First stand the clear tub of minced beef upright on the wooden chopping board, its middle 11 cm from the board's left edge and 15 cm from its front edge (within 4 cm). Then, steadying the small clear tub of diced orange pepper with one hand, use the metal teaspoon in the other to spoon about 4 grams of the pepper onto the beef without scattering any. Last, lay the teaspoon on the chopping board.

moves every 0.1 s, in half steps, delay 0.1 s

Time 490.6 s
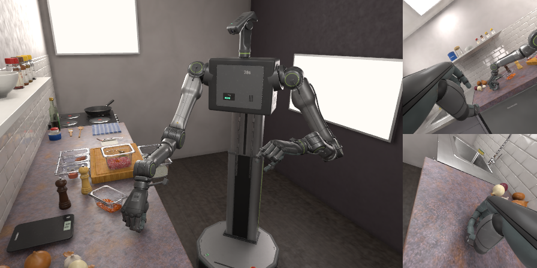C518 R438677484500600500477500403000t520550629i522563631m508552588r488548578l474547571e464614591 L565616511432571481566571526030t518477648i518411649m508448588r488452578l475453570e670629584

Rt500501499i500498498r500500499l500500499
Ri500497498m500500499
Rr500500498
Rt501502499m500500498l501500499
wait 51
R499492504
R499488504
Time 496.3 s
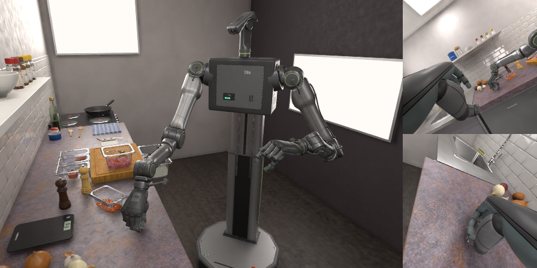C518 R438677484500600500477500403000t520549629i522562631m508552586r488548577l475547569e464615591 L564616511432571481566571526030t518477648i518411649m508448588r488452578l475453570e670630584

R499482504
R500480502
R500484502
hold
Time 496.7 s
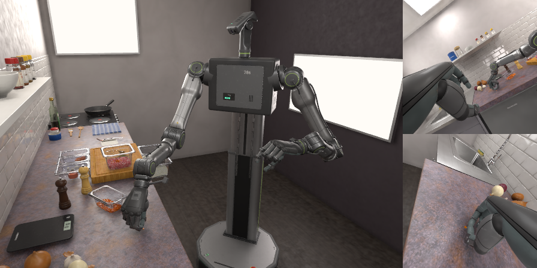C518 R438674484500600500477500403000t520549629i522562631m508552586r488548577l475547569e464615592 L564616511432571481566571526030t518477648i518411649m508448588r488452578l475453570e670629584

hold
Ri500498499
hold
hold
Rm500500501
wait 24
R510498502503500509500
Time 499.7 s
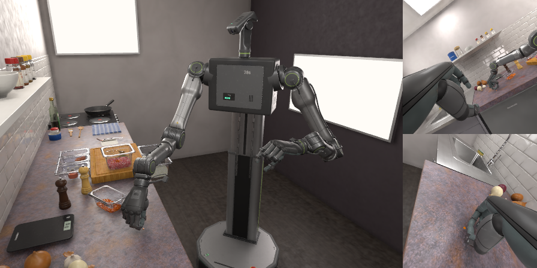C518 R438674484500600500477500403000t520549629i522563631m508552587r488548577l475547569e464615592 L564616511432571481566571526030t518477648i518411649m508448588r488452578l475453570e670629584

R516500500503500517500t500501499i500500499r500500501
R518504501503500517500t500496499i499504499m499500501l500500501
R512506502t500493499i499507499r500500502
R504510503t500493500i499507500m500500501l500500501
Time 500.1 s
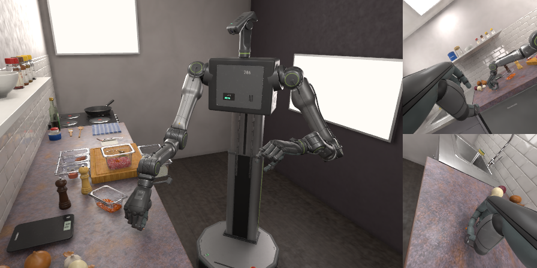C518 R440674484492600502477500403000t520545628i522566630m507552588r488548578l475547570e468616591 L565616511432571481566571526030t518477648i518411649m508448588r488452578l475453570e670630584

R500510502i499505500
R498508502i500502500
R500504502
hold
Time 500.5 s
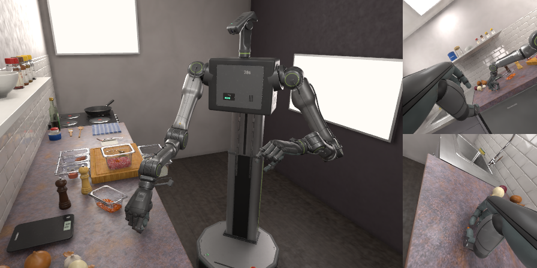C518 R440676483492600502477500403003t520541629i522571630m508552588r488548579l475547571e468615591 L564616511432571481566570526030t518477648i518411649m508448588r488452578l475453570e670630584

hold
R499498504
hold
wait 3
R499498504
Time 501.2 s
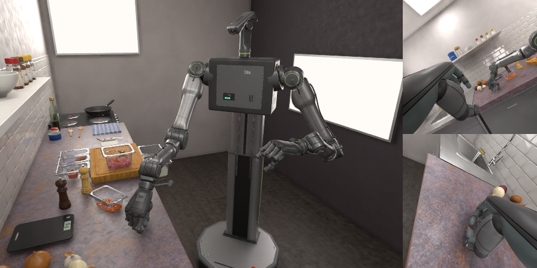C518 R440676484492600502477500403003t520541629i522571630m508552588r488548579l475547571e469616591 L565616511432571481566571526030t518477648i518411649m508448588r488452578l475453570e670629584

hold
R497498506
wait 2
R500498502
hold
R502498502
R504500503
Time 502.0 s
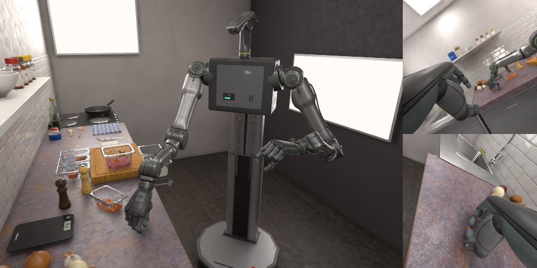C518 R440676484492600502477500403003t520541629i522571630m508552588r488548579l475547571e468616591 L564616511432571481566570526030t518477648i518411649m508448588r488452578l475453570e670629584

hold
R501500504
hold
Rt501502500i500498500
hold
Rt501502499i500499499
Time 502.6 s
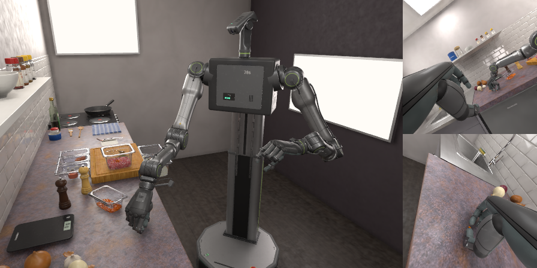C518 R441677484492600502477500403000t521542629i522569630m508552588r488548579l475547571e469616591 L564616511432571481566571526030t518477648i518411649m508448588r488452578l475453570e670630584

Rm500500499r500500499
Rt500501500i500498500m499500500r499500500
Rt499500500i500499500r500500499
Rm500500499l500500499
hold
Rt500503500i500497500m500500501r500500501l500500501
Rt500505500i500496500
Ri500496500
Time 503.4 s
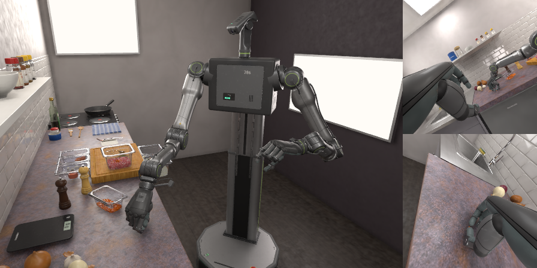C518 R440677484492600502477500403000t520546628i522567630m507551588r488548579l474547571e469616591 L564616511432571481566571526030t518477648i518411649m508448588r488452578l475453570e670630584

Rt500504500i500495500
Rt500499500i500499500l501500500
Rt501500500i500499500m500501499r500500499l501500499
Rr500500498l501500498
Rm500500499
Rm500500499l500500499
hold
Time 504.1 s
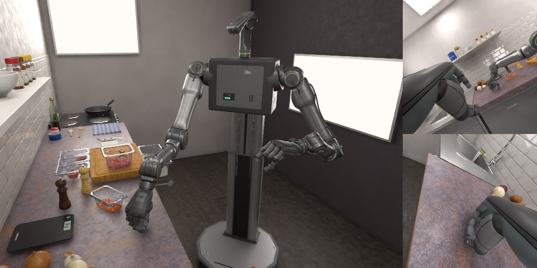C518 R440677484492600502477500403000t521548628i522564630m508552586r488548577l475547569e469616591 L565616511432571481566571526030t518477648i518411649m508448588r488452578l475453570e670630584

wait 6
R500494502
R500488502
R500482502
R499480504
R499484504
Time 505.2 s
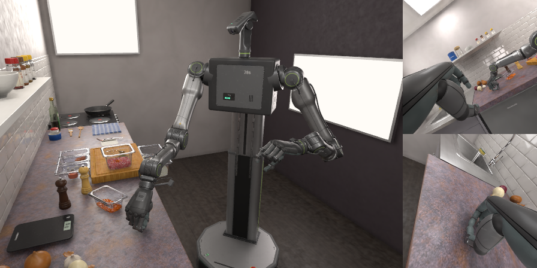C518 R441675484492600502477500403000t521548628i522564630m508552586r488548577l475547569e469616591 L564616511432571481566571526030t518477648i518411649m508448588r488452578l475453570e670629584

hold
hold
hold
hold
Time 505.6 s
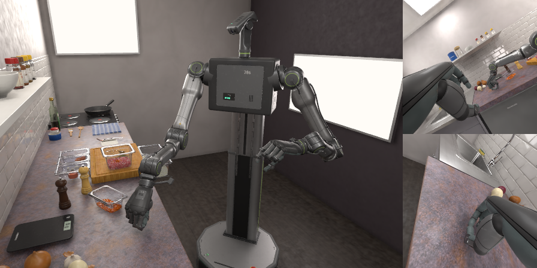C518 R441674484492600502477500403000t521548628i522564630m508552586r488548577l475547569e469616591 L565616511432571481566571526030t518477648i518411649m508448588r488452578l475453570e670630584

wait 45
R491486509
R479474515500496500500
R464454525498494498500
R450442533499490496500
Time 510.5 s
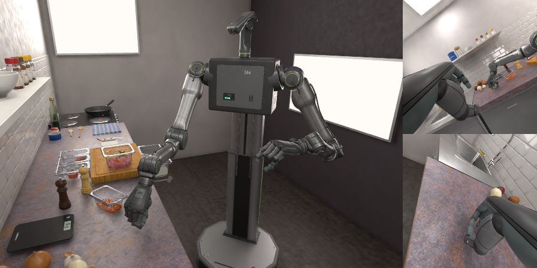C518 R438671485492600502478500402000t521548628i522564630m508552586r488548577l475547569e467617593 L565616511432571481566571526030t518477648i518411649m508448588r488452578l475453570e670629584

R436436545499484494500
R429438552499480494500
R426448561501474492500
R423458567501472492500
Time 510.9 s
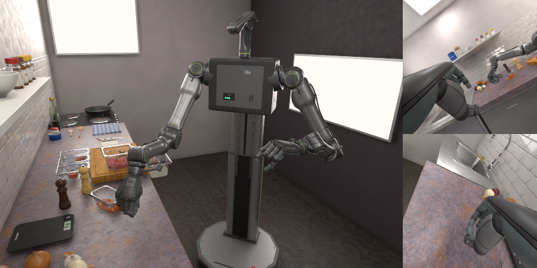C518 R426660494495600500490500400000t521548628i522564630m508552586r488548577l475547569e455617599 L564616511432571481566571526030t518477648i518411649m508448588r488452578l475453570e670629584

R420464571501468492500
R420470573499466492500
R420476575499462494500
R422484575501460494500
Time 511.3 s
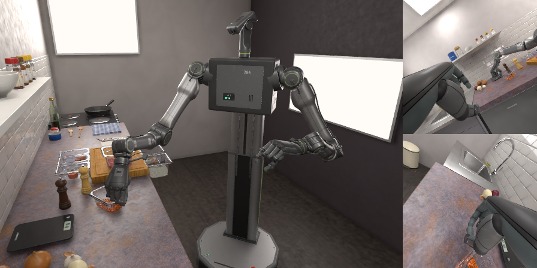C518 R415656503498600500507500400000t521548628i522564630m508552586r488548577l475547569e441614607 L564616511432571481566571526030t518477648i518411649m508448588r488452578l475453570e670629584

R426494575501456496500
R428498572500456498500
R430502570500454498500
R433504567500454498500
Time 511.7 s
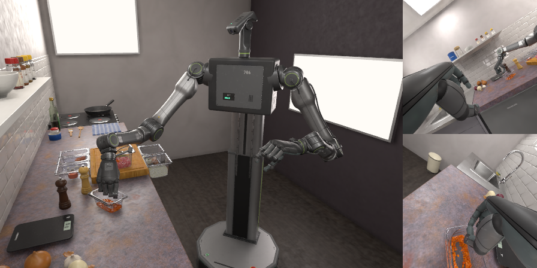C518 R402656516499600500534500406000t521548628i522564630m508552586r488548577l475547569e430608613 L564616511432571481566570526030t518477648i518411649m508448588r488452578l475453570e670630584

R438518559500458498500
R448532551500464500500
R464540537500472500500
R478536523502482500500
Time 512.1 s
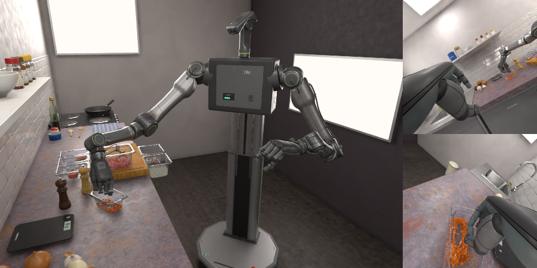C518 R394660523500600500551500414000t521548628i522564630m508552586r488548577l475547569e423602613 L564616511432571481566570526030t518477648i518411649m508448588r488452578l475453570e670630584

R490524513502490500500
hold
hold
hold
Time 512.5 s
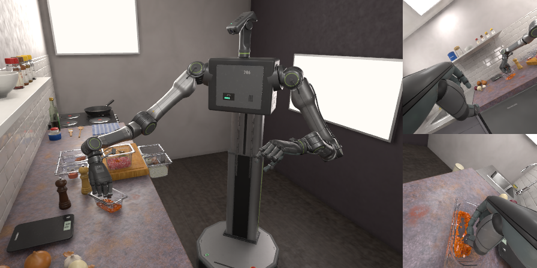C518 R392664524500600500555500417000t521548628i522564630m508552586r488548577l475547569e423600611 L564616511432571481566570526030t518477648i518411649m508448588r488452578l475453570e670630584

hold
hold
hold
R504498501
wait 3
